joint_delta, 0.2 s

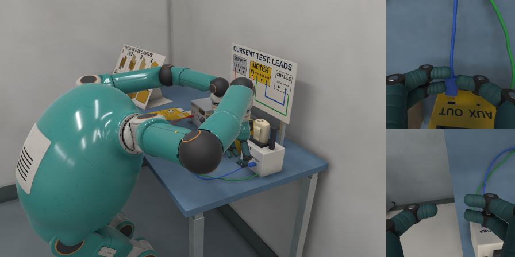R joints 120 130 -70 134 117 -96 -40, 308 -396 135, 1 1 -100, 27 96 1, 33, tips 0 -26 129, 12 25 130, -12 25 130. L joints 128 16 -73 77 97 -90 -11, 431 -174 53, -3 -6 -100, 18 98 -6, 8, tips 0 15 128, 12 -7 130, -12 -13 131. Torso joints 329. Base. Camera -331 -1010 668, 55 72 -43, 80 -60 1

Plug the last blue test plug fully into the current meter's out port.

R506559516495522464467501t500500500i500500500m500500500 L475507500490485526465492t500486492i500511493m500513493 B500500500
